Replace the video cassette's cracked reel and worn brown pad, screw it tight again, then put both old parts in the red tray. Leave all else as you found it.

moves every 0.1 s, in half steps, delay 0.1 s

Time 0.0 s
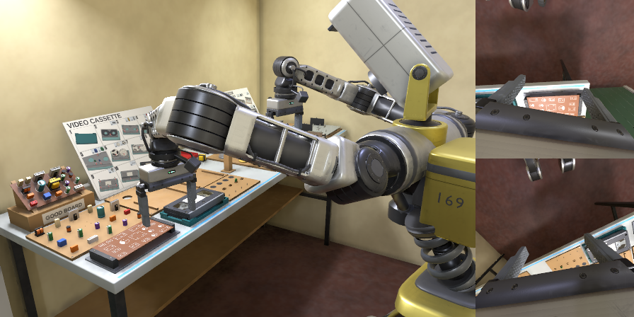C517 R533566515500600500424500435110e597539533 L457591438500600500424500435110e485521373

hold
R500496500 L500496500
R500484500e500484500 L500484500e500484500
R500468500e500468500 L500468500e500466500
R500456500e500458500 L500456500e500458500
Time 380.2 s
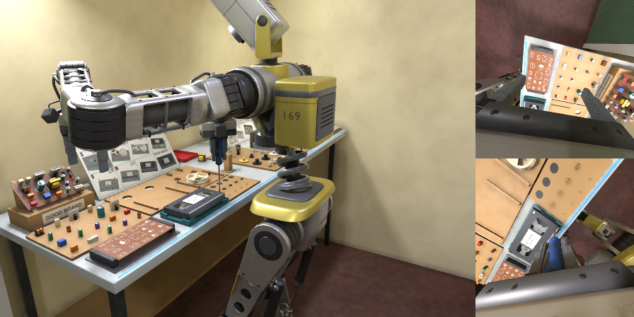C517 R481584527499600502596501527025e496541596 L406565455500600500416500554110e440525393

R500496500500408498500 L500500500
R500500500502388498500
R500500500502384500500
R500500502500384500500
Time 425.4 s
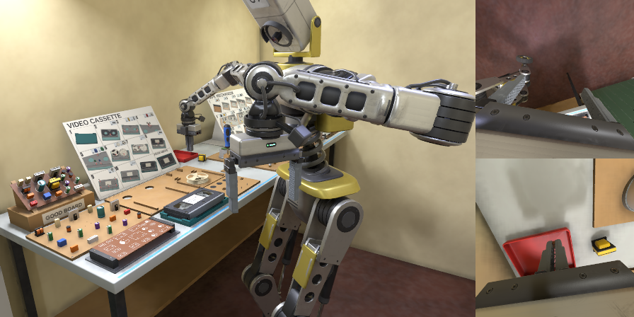C517 R440617663500600500586500450004e494524635 L509565396500600500408500462110e579525389

R500524500
R498522500
R500512500
R500504500500500500514
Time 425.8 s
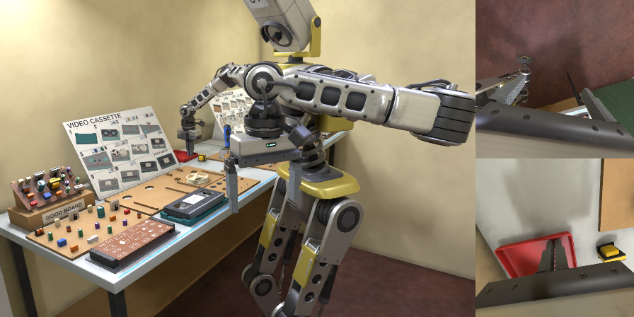C517 R439621663500600500586500450004e492525634 L509565396500600500408500462110e579525389

R500500500500500500511
hold
hold
hold
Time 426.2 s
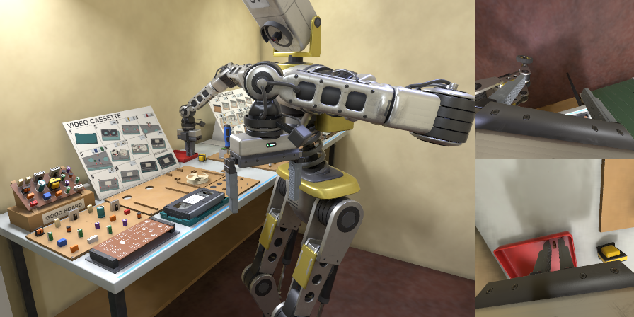C517 R440621663500600500586500450015e491525634 L509565396500600500408500462110e579525389

hold
R500484500
R500466500
R500448500
R500436498500498500500
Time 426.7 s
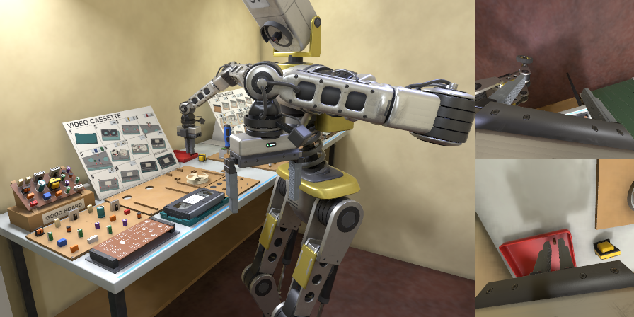C517 R439614663500600500586500450015e495523635 L509565396500600500408500462110e579525389

R505434491500492500500e541486511
R513440477498480500500e547488510
R522466454498452500500
R528492435500426500508
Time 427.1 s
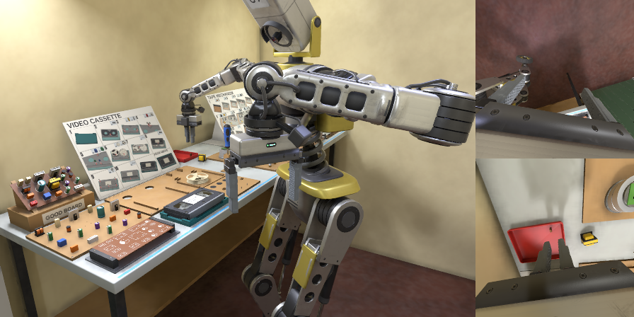C517 R442602657500600500595500468015e506519637 L509565397500600500408500462110e579525389

R527504425500416500500
R522506420500416500512e530492502
R518504418500416500500e522496501
R514502415498416498511e514494500
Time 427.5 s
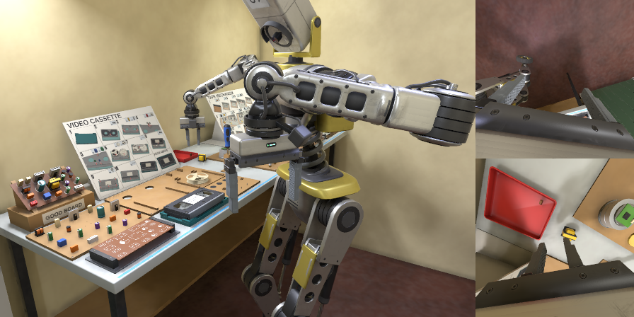C517 R447603640499600501595500532034e512516638 L509565396500600500408500462110e579525389

R512502415498416498500e504498500
R510502415500416500511
R510502415500416500500
R512504415498414500511
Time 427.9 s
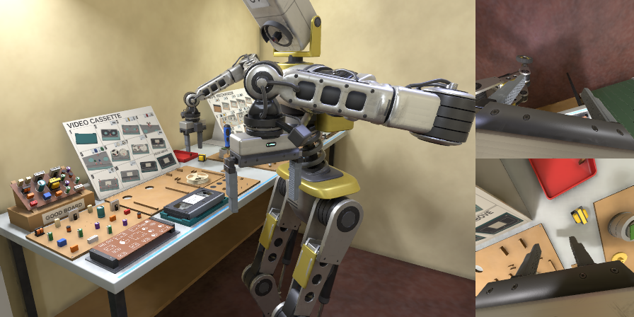C517 R450603621500600501555499583056e512516638 L509565397500600500408500462110e579525389

R512504417498416500500
R514504417500416500511e480510500
R512502415500416500500
R510500417498416500511
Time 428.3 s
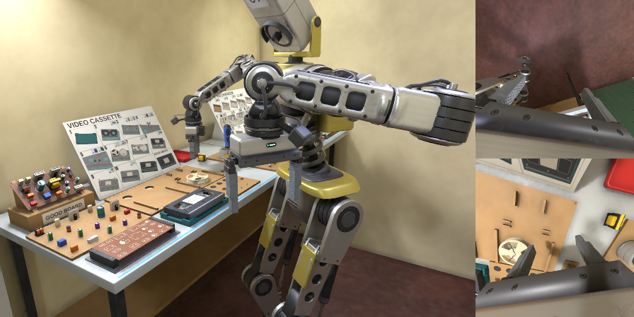C517 R453604602499600500493500600078e507517637 L509565397500600500408500462110e579525389

R510502417498416498500
R510502419500418500509
R509502425500424500500
R508500431500432500504
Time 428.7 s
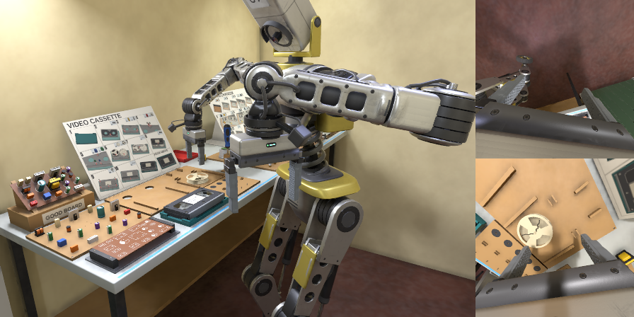C517 R455604584500600500435500576098e496520635 L509565396500600500408500462110e579525389

R509502447498448500500
R506502466498466500500
R504500484500482500500
R500500496
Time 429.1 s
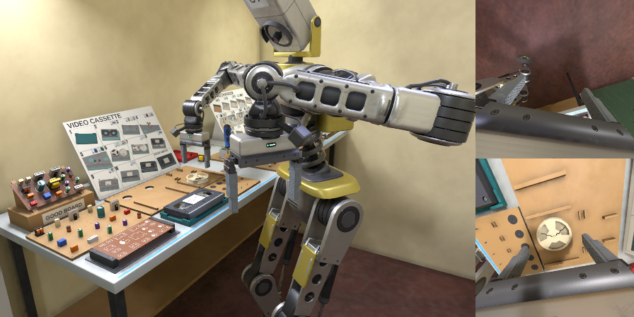C517 R456605576500600500416500554102e490523634 L509565396500600500408500462110e579525389

hold
hold
R502518500
R504536502
R504544502
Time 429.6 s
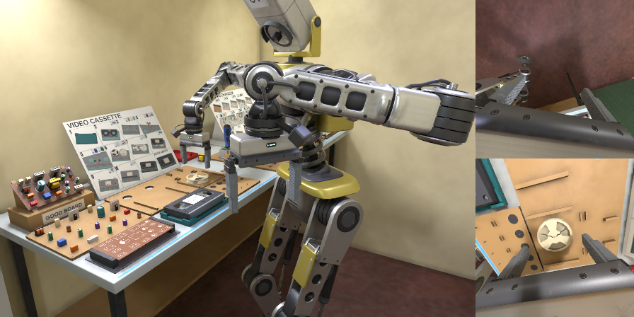C517 R457607576500600500416500554102e489524633 L509565396500600500408500462110e579525389

R502544500
R500536500
R500526500
R500514502
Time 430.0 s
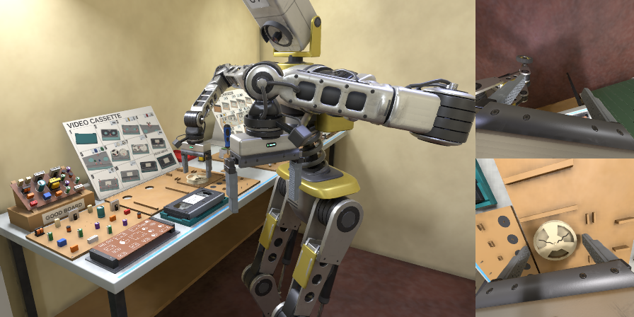C517 R457616576500600500416500554102e485526632 L509565396500600500408500462110e579525389

hold
hold
R500500500500500500478
hold
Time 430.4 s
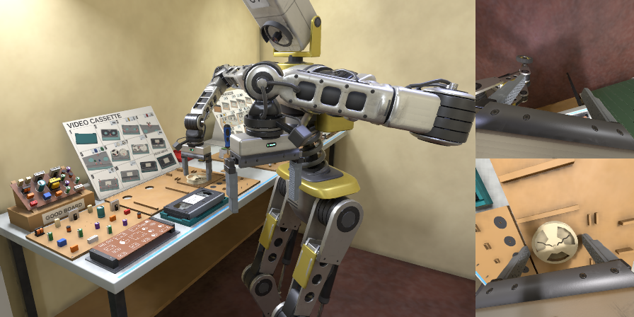C517 R457617576500600500416500554101e485526632 L509565396500600500408500462110e579525389

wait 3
R500500498500500500494
hold
R500500500
hold
R500498500
R500484500
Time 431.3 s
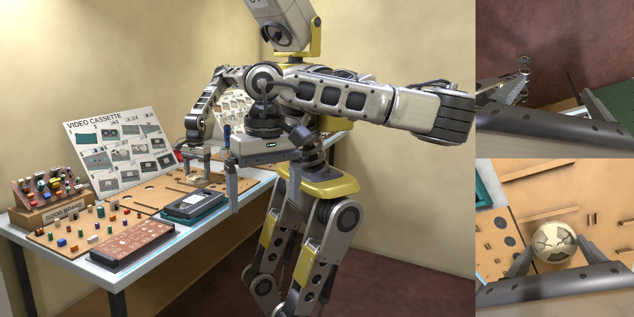C517 R457617576500600500416500554085e485526632 L509565396500600500408500462110e579525389

R500466502
R500448502
R500434502500502500500
R499434510500510500500e537484515
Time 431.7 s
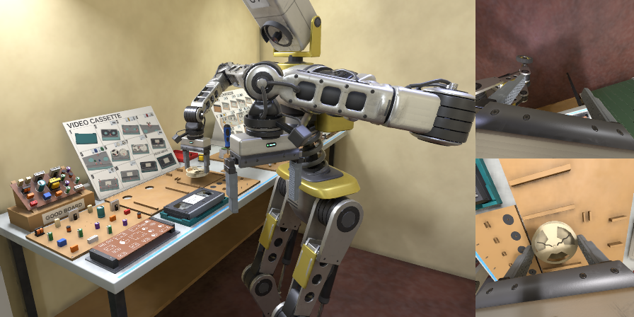C517 R457606576500600500416500555085e490523634 L509565396500600500408500462110e579525389

R497444524500522498500e541488513
R494466548500542498500e551486514
R490488569500560500500
R491498577500568500500
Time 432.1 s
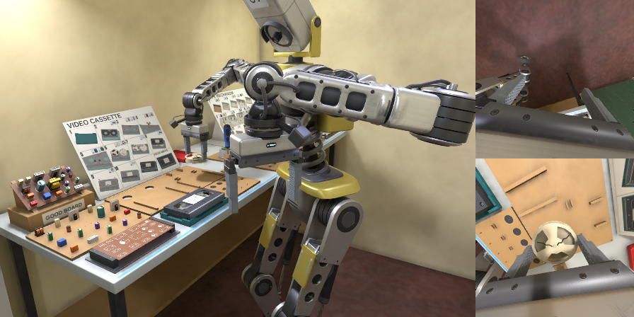C517 R456598586500600500437500577085e501519637 L509565396500600500408500462110e579525389

R493500578500568500500
R491500575502568500500
R489502575502568500500
R491502577500568500500e534496502
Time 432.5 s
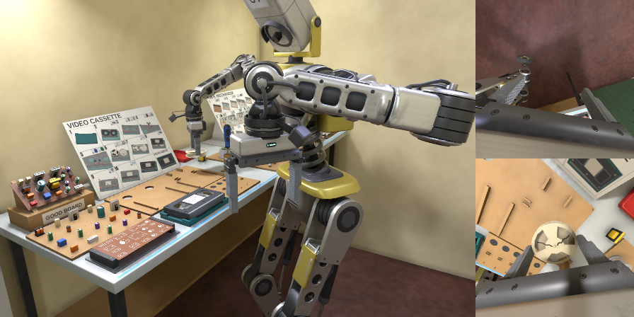C517 R453598603500600500485500599085e510515637 L509565396500600500408500462110e579525389

R492502580500568500500e530500502
R491500575502568500500e520496500
R491498571502568500500e514498500
R489500571500568500500e512504501
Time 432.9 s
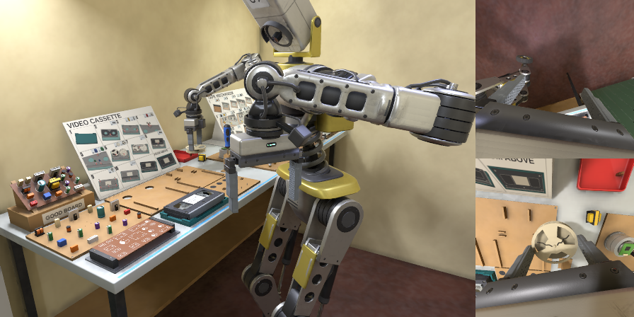C517 R452598620500600500537500593085e516515638 L509565396500600500408500462110e579525389

R489502575500568500500
R488502579502568500500
R490502581502568500500
R486502581500566500500
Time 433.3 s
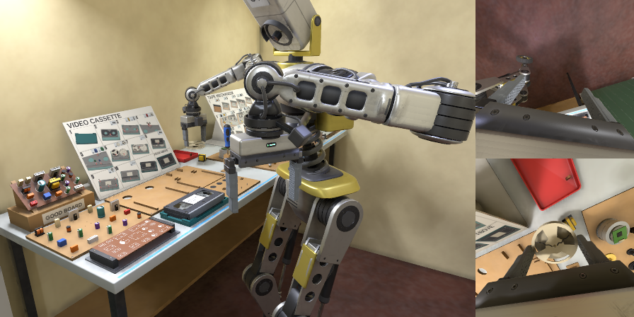C517 R449599635500600500575500566085e516516638 L509565396500600500408500462110e579524389

R478504578500566500500
R472506565502568500500e468518500
R465506552502568500500
R455506539502568500500
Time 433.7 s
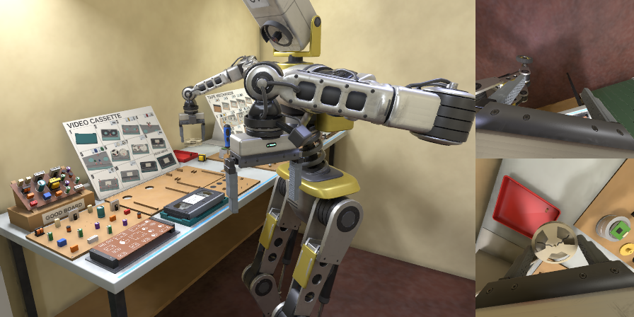C517 R443600652500600500599500512085e509519638 L509565396500600500408500462110e579525389

R446508532502568500500
R440508527500564500500
R441506523500558500500
R453506519502546500500
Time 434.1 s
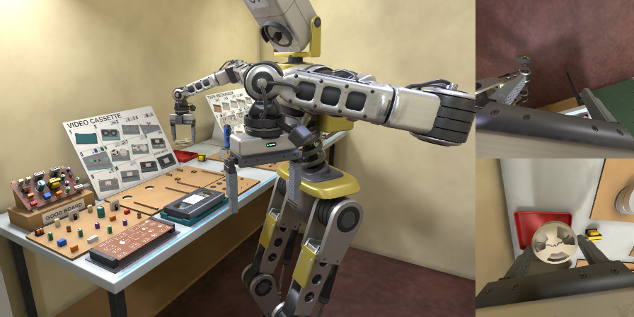C517 R430601659500600500593499463085e494523635 L509565396500600500408500462110e579525389

R468504514502532500500
R485502508
R496500502500504500500
hold
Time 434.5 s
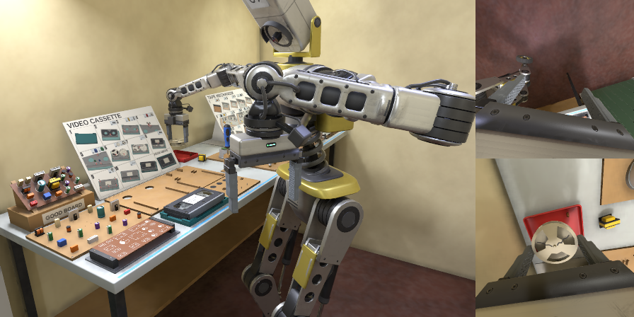C517 R426602661501600500586500450085e489524633 L509565396500600500408500462110e579525389

hold
R500512500
R500526502
R500538502
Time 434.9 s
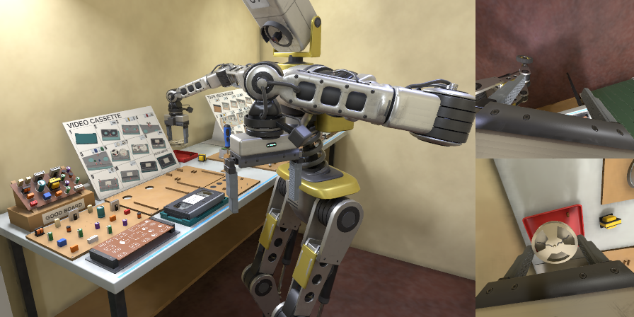C517 R426605661501600500586499450085e487525633 L509565396500600500408500462110e579525389

R498544502
R498540500
R500530500
R502524500
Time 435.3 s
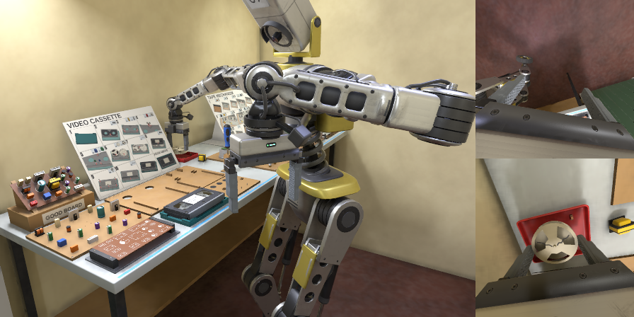C517 R426613661501600500587500450085e484527631 L509565396500600500408500462110e579525389

R500522500
R498520500
R498516502
R500510502
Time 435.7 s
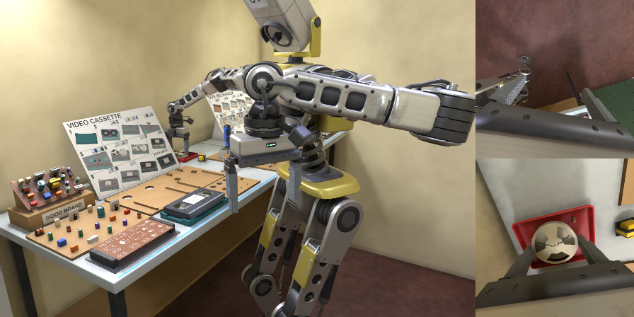C517 R426618661501600500587500450085e481529629 L509565396500600500408500462110e579525389

R500504500500500502514
R500500500500500502512
R500500500500500500500
hold
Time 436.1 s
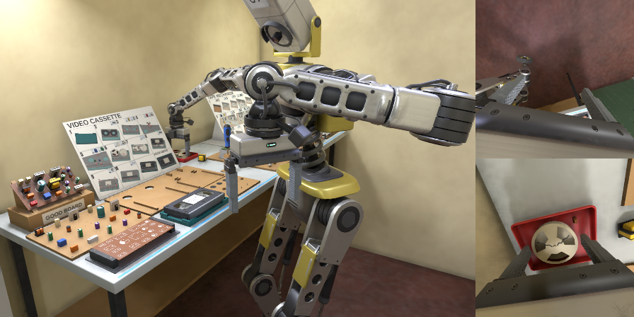C517 R426618661500600500587500450097e481529629 L509565396500600500408500462110e579525389

hold
hold
R500484500
R500468498
R502450498
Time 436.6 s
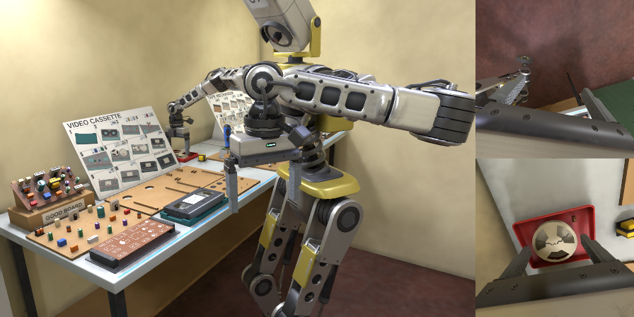C517 R426615661500600500587500450097e483528630 L509565396500600500408500462110e579525389

R500436496
R500422498
R500414502
R500422502
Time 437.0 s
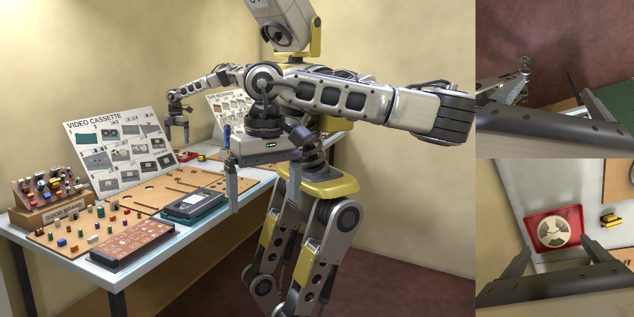C517 R426598661500600500587500450097e490523634 L509565396500600500408500462110e579525389

R502436500
R502452498e512502503 Le500498500
R502468500
R500486500
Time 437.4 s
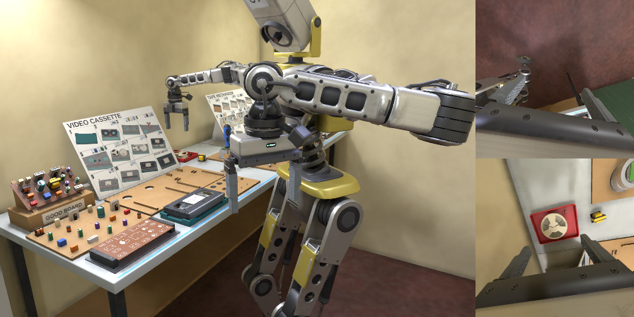C517 R426587661500600500586500450097e493523635 L509565396500600500408500462110e579525389

hold
hold
R500500500
hold
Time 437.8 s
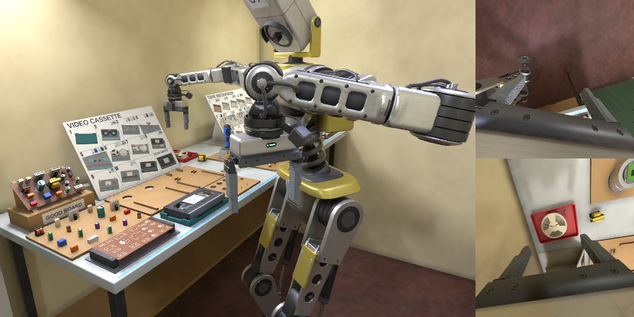C517 R426586661500600500587500450097e493523635 L509565396500600500408500462110e579525389

hold
hold
hold
hold
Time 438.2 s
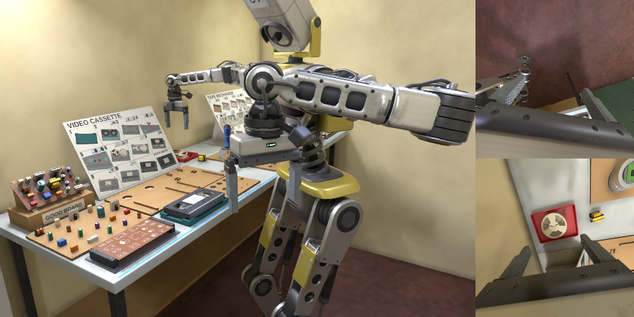C517 R426586661500600500587500450097e493523635 L509565396500600500408500462110e579525389

done
